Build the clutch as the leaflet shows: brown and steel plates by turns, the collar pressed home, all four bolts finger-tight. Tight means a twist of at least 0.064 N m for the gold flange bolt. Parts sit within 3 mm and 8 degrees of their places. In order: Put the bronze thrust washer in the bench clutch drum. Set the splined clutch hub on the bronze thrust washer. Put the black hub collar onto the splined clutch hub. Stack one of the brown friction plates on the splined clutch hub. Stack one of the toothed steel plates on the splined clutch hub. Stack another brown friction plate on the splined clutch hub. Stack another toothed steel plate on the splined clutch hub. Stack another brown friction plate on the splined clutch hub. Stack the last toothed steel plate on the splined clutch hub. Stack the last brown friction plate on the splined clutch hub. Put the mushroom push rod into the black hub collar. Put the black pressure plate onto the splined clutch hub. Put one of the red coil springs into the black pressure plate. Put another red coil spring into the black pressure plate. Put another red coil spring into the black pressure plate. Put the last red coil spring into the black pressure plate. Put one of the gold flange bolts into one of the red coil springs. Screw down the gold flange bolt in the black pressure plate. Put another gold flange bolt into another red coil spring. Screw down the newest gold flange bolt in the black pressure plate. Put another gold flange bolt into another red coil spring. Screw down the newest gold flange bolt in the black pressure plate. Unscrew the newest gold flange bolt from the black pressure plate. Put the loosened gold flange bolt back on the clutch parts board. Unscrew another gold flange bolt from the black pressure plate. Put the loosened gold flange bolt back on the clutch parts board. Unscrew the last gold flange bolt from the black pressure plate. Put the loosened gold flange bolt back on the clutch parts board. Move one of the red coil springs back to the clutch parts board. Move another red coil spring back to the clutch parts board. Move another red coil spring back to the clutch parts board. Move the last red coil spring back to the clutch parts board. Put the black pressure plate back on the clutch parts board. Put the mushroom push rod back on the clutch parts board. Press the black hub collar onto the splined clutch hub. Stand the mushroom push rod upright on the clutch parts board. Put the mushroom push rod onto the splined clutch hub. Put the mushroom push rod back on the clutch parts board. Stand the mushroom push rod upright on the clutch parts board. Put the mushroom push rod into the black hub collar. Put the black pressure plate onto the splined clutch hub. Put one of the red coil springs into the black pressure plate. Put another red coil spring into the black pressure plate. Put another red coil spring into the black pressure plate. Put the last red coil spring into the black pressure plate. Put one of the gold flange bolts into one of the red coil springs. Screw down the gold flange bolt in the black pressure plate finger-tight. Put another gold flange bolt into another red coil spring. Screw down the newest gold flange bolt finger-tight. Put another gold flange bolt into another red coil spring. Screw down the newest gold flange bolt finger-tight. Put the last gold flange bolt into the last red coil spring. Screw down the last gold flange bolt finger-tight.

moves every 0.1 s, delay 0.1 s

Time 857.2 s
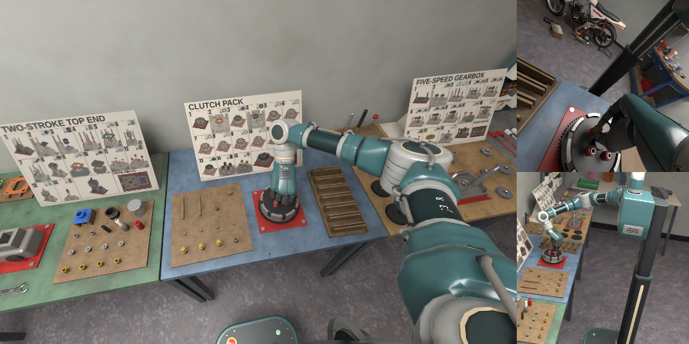C553 R526656340501600500477500403000t514536624i516558626m507544572r490540563l479539557e581583308 E489553

R499500499501556501500m500500497r500500497e539500474
R499500499501556501500t503512496m500500497r500500497l500500498
R499500499501556501500
R499500499501555501500m500500497r500501497l500500498
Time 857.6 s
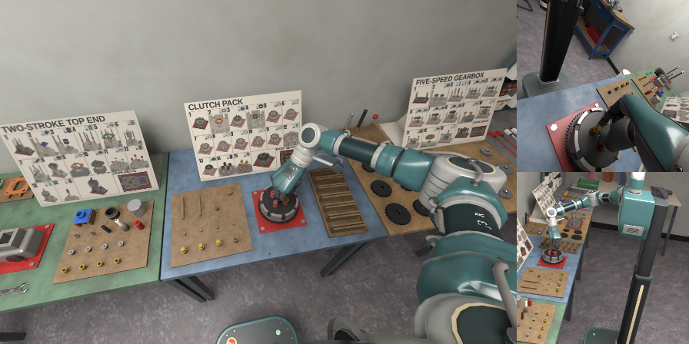C553 R526656340501600500418501443000t514535624i516557626m507544568r490540560l479540554e593582299 E489553

R499500498501548501500e528488475
R499500498501541500500m500500497l500501498
R499500499501538500500
R498500498501536500500m500501498r499501499
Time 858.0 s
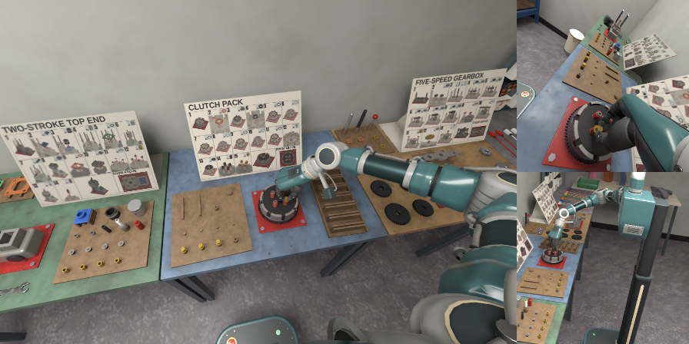C553 R526657341501600499401501513000t514535624i516557626m507544565r490541558l479540552e605579289 E489553

R498500497501534501500e509507484
R498500498501533501500e505520481
R498500498501535500500m500500499r500502499l500501499e501530478
R497500498500539500500e494540477
